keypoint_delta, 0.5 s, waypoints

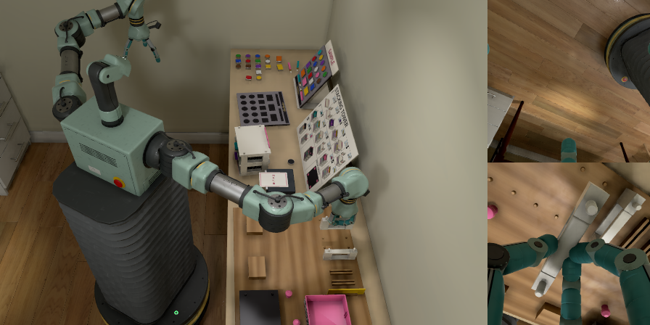R 358 1236 857, 0 100 8, 3 8 -100, 7, tips 0 -19 146, 6 6 142, -4 6 143. L -424 1082 1628, 0 100 0, 88 0 -48, 142, tips 0 82 147, 71 -41 147, -71 -41 147. Base. Camera 1391, 2 74 67, 100 -2 0

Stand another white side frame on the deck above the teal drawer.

R473492542500499518501502486t500531480i478480480m524477475 L500500500 B500500500
